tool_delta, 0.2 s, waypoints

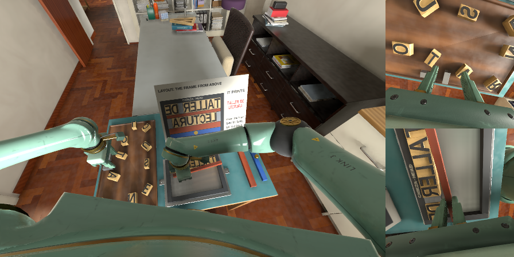R -35 588 184, 5 100 0, 26 -1 -97, 11. L -334 564 231, 0 100 0, 17 0 -99, 49. Base. Camera 654, 0 83 56, 100 0 0

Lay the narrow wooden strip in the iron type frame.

R487498506501499511489 L501500500 B500500500
